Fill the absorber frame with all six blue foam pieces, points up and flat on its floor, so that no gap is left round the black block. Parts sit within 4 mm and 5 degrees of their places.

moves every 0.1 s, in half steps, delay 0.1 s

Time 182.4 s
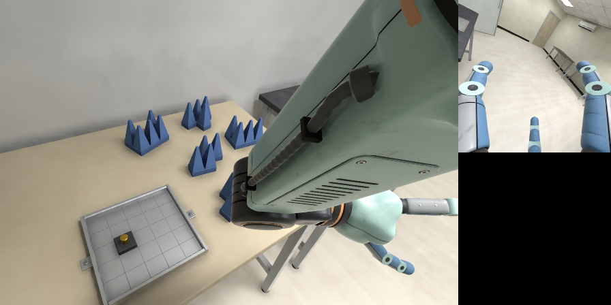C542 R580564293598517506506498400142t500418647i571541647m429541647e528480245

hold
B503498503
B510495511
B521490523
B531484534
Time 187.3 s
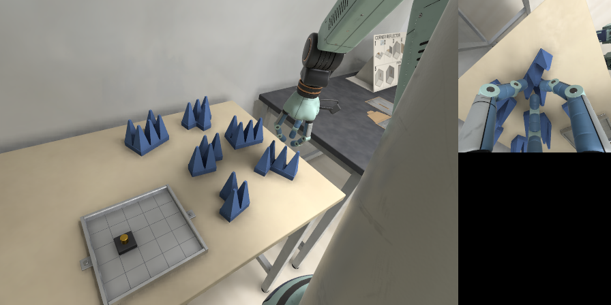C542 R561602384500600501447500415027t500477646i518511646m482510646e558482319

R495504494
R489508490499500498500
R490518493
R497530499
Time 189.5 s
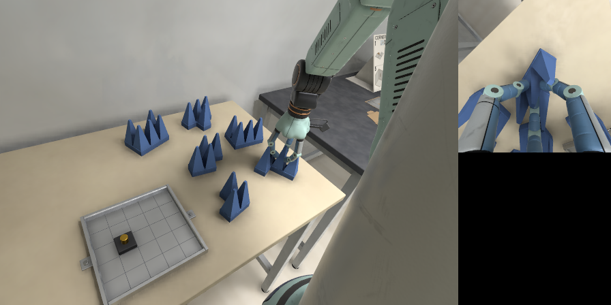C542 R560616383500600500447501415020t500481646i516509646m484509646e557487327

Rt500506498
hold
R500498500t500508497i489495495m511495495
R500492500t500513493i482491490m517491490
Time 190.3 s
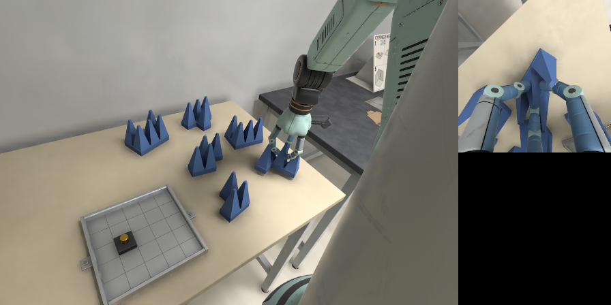C542 R560611383500600501447501415018t500483645i515508646m485508646e557484323

R500460500
R500472500
R500482500
R500492500
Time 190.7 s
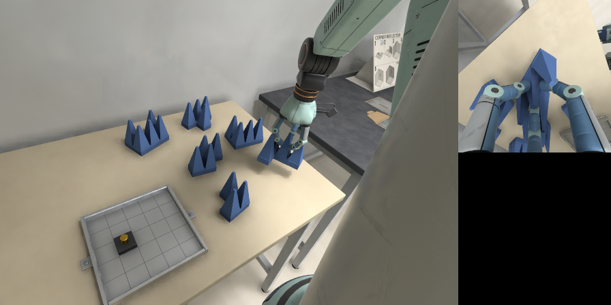C542 R560603382500600501448501415018t500483645i515508646m485508646e557481319

hold
hold
R492488493500508500500
R482472484500516500500
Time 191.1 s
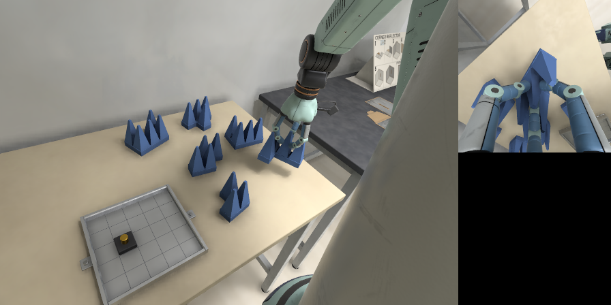C542 R560602382500600500447500415018t500483645i515508646m485508646e557481317

R464452470500530500500
R448440458500544500500
R438446449500556500500
R433464445498566501500
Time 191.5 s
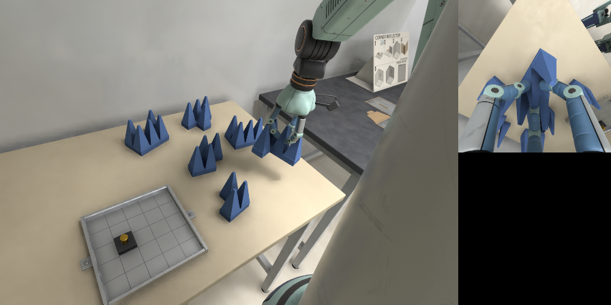C542 R551591375501600501426501433018t500484645i515508646m485508646e555475304

R433484445499572503500
R433496445499572503500
R430500442499574503500t500515493i477489486m523489486
R431500444498572501500
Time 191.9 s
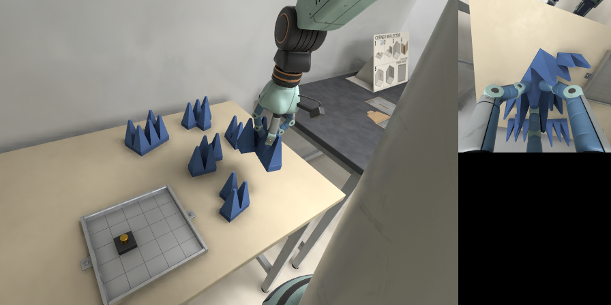C542 R536588362501600501402501480018t500484645i515508646m485508646e554473295

R431500444499574503500
R431500444499574503500
R430500442499574503500
R430500442499574503500
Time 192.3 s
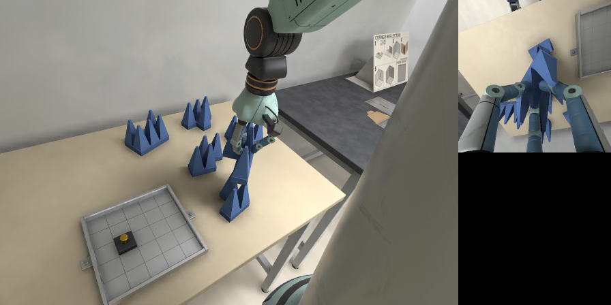C542 R521588350501600501407500536018t500484645i515509646m485508646e555472290

R430502442499574503500
R431502444499572503500
R430500442499574503500
R430500442499574503500
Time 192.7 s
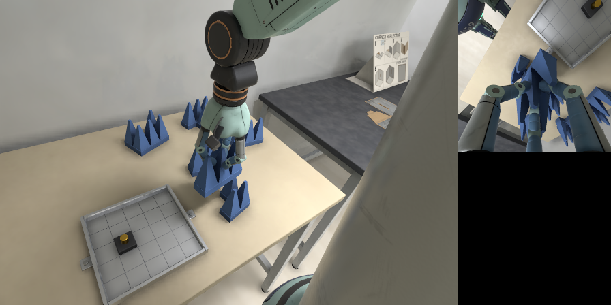C542 R506588337500600501440500580018t500484645i515509646m485508646e554472289

R431500444499572503500
R430502442499572503500
R430502442499572503500t500514493i477489486m524490486
R428502443499574503500
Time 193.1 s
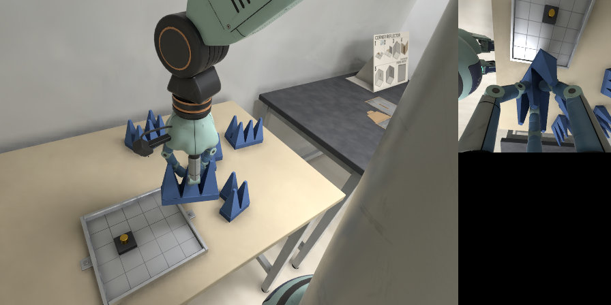C542 R491588324500600501491499600017t500484645i515509646m485508646e549472291

R431504444500574500500
R431510444500572500500
R431528444499572503500
R432548443499570503500
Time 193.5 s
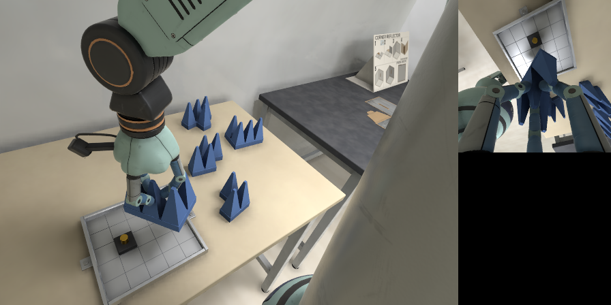C542 R476590312501600501545498589017t500485645i515509646m485509646e539475292

R436560446499562503500
R441564452499550503500
R458550466499534503500
R475534478501522502500
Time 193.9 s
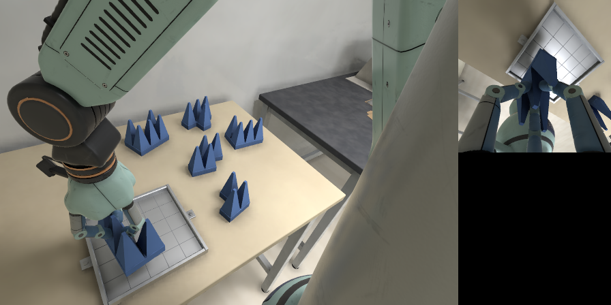C542 R462603300501600501580498560017t500485645i515509646m485509646e523481293

R489516490t500513493i476490486m524490486
R497504497498502501500
R500500500
hold
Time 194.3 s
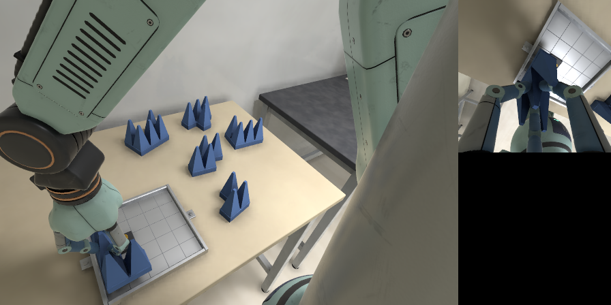C542 R460605299501600501583499556017t500485645i515509646m485509646e521482293

hold
hold
hold
R492510501502500499500
R485520500503502497500
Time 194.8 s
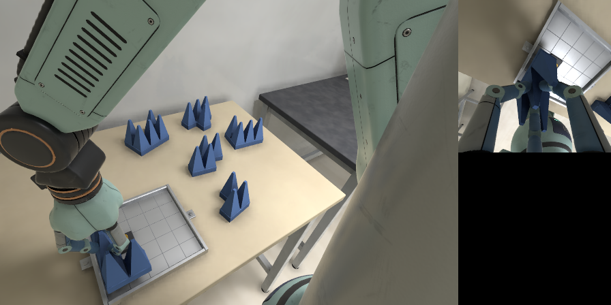C542 R460606299501600501583498556017t500485645i515509646m485509646e520482293

R488526499
R496528500i475490485m525491485
R500526500
R502520499
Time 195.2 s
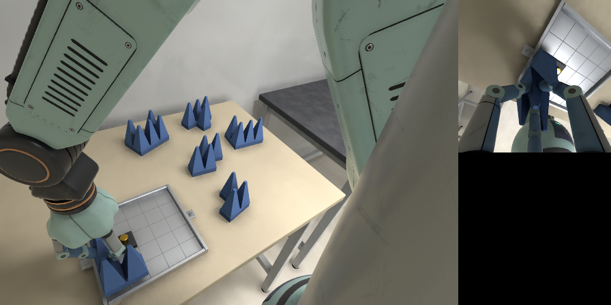C542 R458612299503600502583497556017t500485645i515509646m485509646e515485293

R503518497
R503516497
R501512497
R501508497
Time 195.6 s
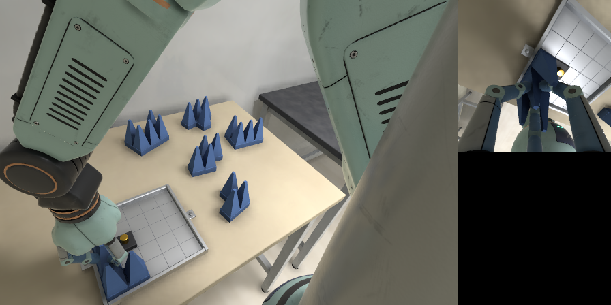C542 R459615298503600502583497556017t500485645i515509646m485509646e513486294

Rt500512494
R500502500i475491486m524491486
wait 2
Rt500506497i487495494m513495494
Rt500499500i499500500m501500500
Rt500498500i502501500m498501500
Rt500496500i503502500m497502500
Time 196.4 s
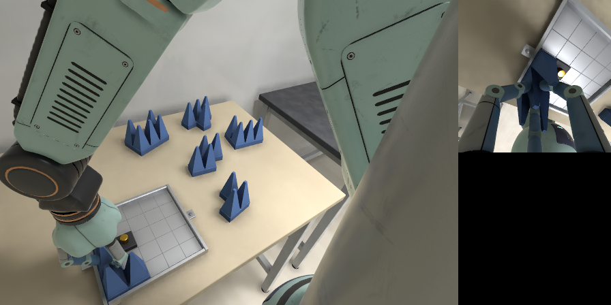C542 R459615298503600502583497556021t500483645i517510646m484510646e512487294

hold
hold
hold
Rt500499500i501501500m499501500
R500494500t500498501
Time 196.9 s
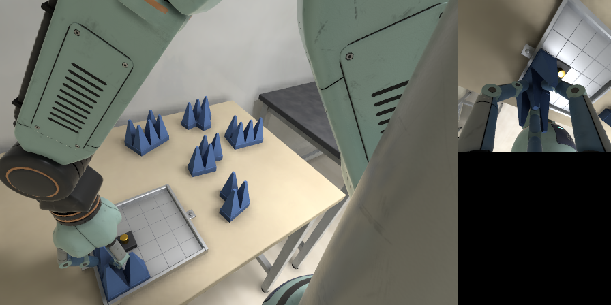C542 R459616298503600502583497556026t500480645i519511646m481511646e512487294

R500482500t500497501i501500500m498500500
R500462500t500497501i501500500
R500440500t500498501
R500436500
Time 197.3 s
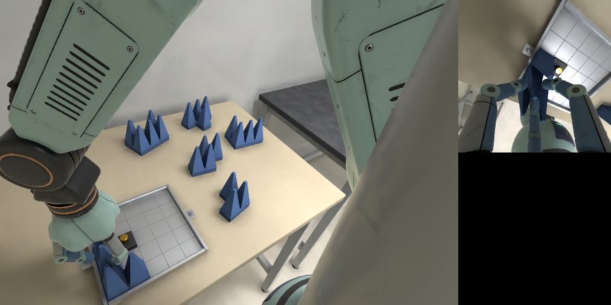C542 R459608298502600502583497556030t500477646i520512646m480511646e518483293

R501448502
R499468513500494500500
R499486536502484499500
R497498565501470497500
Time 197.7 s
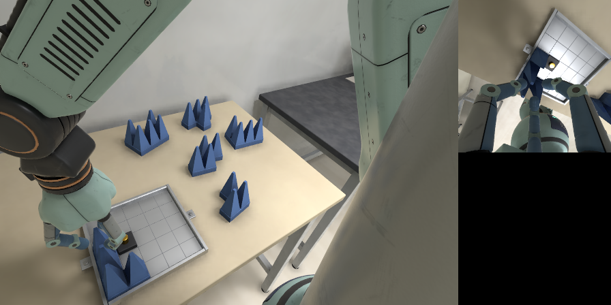C542 R459600302502600502580497561030t500477647i520512646m480511646e522481293

R495500592503456497500
R496500612505444496500
R495500621505434496500
R496502622505430498500m500501500
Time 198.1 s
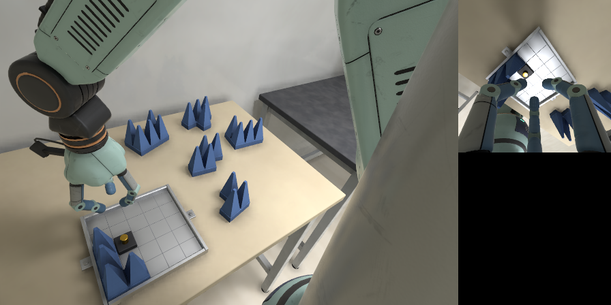C542 R457600325503600505549494587030t500477647i520512646m480511646e520484300

R495500625506426499500
R496500622506426499500
R497500624508426499500
R496502622509428500500
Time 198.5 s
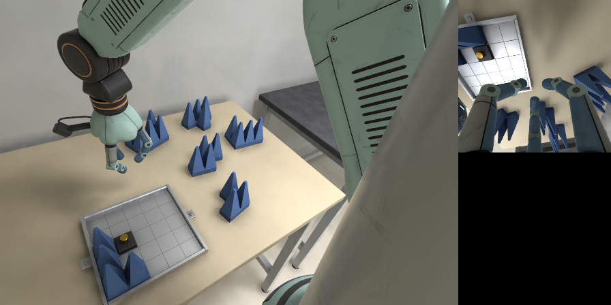C542 R456600352500600510495490599031t500477647i520512646m480512646e519489310

R495500625507428501500
R497500624505428502500
R497500624506428504500
R497500620506434504500
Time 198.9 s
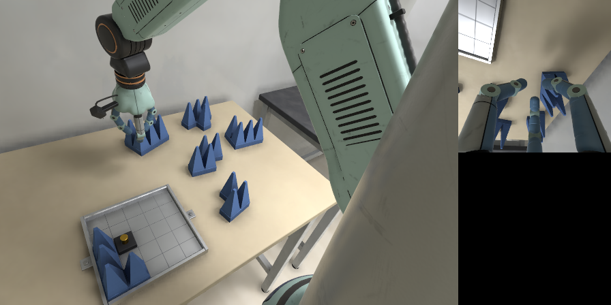C542 R455600380492599511444486582031t500477647i520512646m480512646e517497322

R497502609506444504500
R496506588504458505500
R498510558503474503500
R499510531503484501500
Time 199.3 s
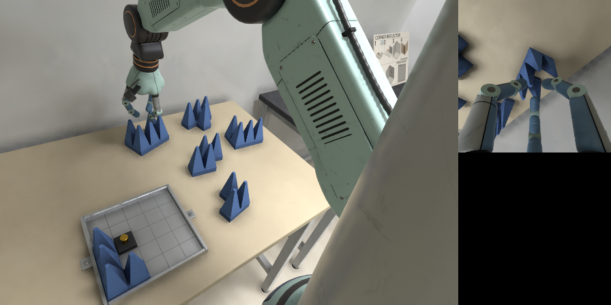C542 R454601399486599510422483560031t500477647i520512646m480512646e516506333

R500506511
hold
hold
hold
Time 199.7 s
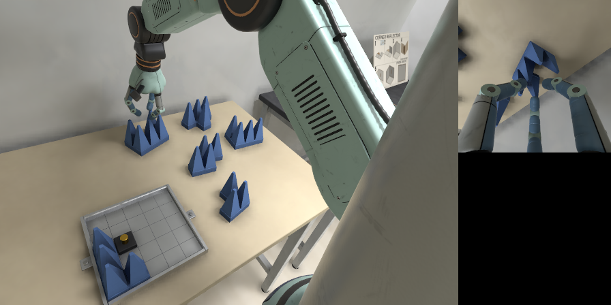C542 R454602401486598510420482557031t500477647i520512646m480512646e516508334

hold
R505504496
R510508493
R508518494
R504530498
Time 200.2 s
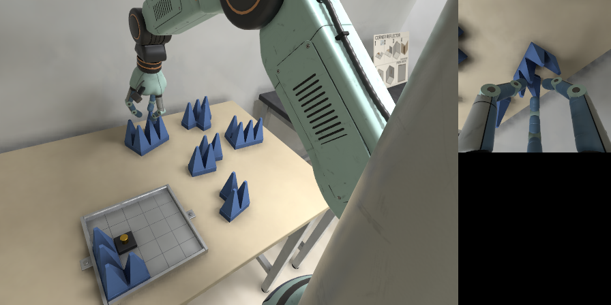C542 R456603400486598510420482557031t500477647i520512646m480512646e517507333

R500542500
R498544501
R500540500
R500532500
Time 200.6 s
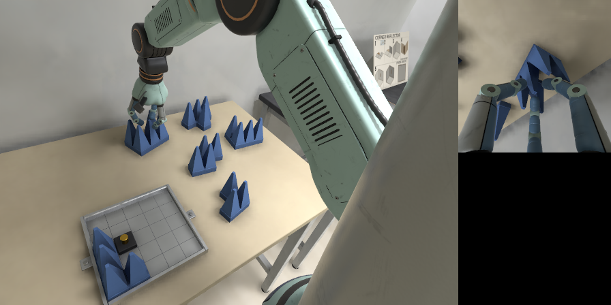C542 R456612400486598510420483557031t500477647i520512646m480512646e515511335

R500522500
R500514500
R500506500
hold
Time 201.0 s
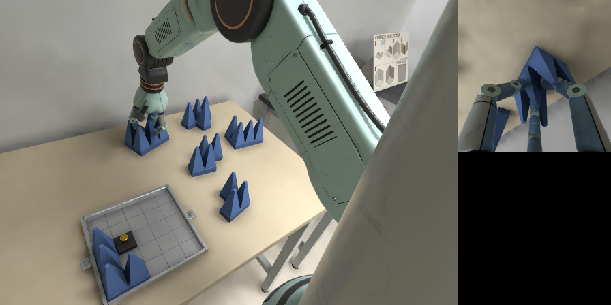C542 R456616400486598510420482557031t500477647i520512646m480512646e514512336

Rt500505500i496498500m503498500
hold
Rt500505500i496498500m503498500
Rt500505500i496498500m504498500
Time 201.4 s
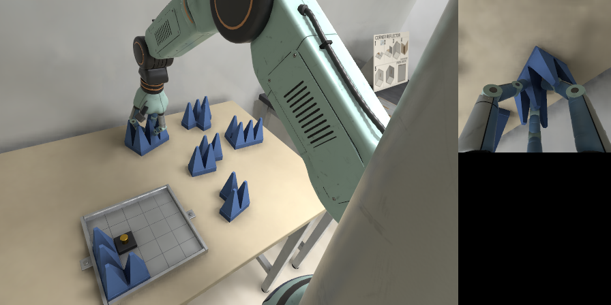C542 R456616400486598510420482557024t500481647i517510646m482511646e514512336

Rt500503500i496497500m504498500
Rt500500499i500499500m504498500
Rt500504498i496497498m503498498
Rt500507497i492495496m507496496
Rt500506498i493496497m505497497
R500498500t500506498i492496496m506496497
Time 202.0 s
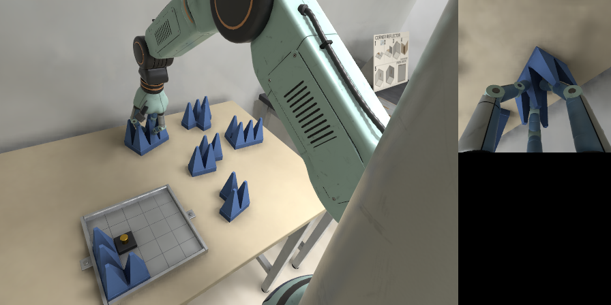C542 R456616400486598510420482557019t500483646i516509647m484509646e514512336

R500492500t500510496i487493493m511493494
R500482500t500513494i484491491m515492492
R500468500
R500456500m515492492
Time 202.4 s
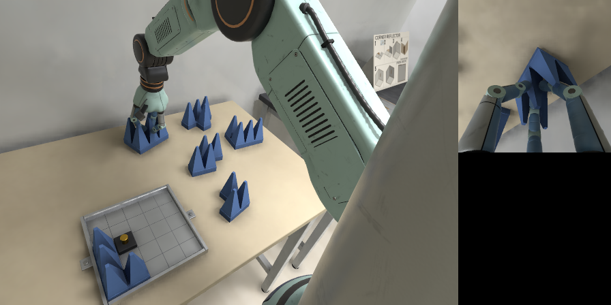C542 R456613400486598510420482557017t500485646i515509646m485509646e515510335

R500452500
R500458500
R500472500i484491491
R500482500
